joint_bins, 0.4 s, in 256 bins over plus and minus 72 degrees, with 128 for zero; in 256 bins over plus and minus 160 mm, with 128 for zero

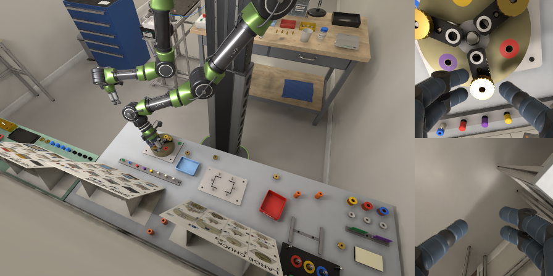R joints 51 1 92 -39 -85 -101, 276 -579 962, -1 0 -100, 64 77 0, 34, tips 0 -26 146, 12 25 147, -12 25 146. L joints -53 31 46 -29 -104 -48, 427 -153 942, 0 -1 -100, 18 98 -1, 33, tips 0 25 146, 12 -24 146, -12 -24 146. Torso joints 838. Base. Camera 762 405 1808, -48 -32 -81, -50 86 -4

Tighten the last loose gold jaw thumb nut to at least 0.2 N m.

128 128 128 128 128 128 69 128 128 128 128 128 128 128 128 128 134 137 112 161 120 182 67 128 128 128 128 128 128 128 128 128 128 128 128 128
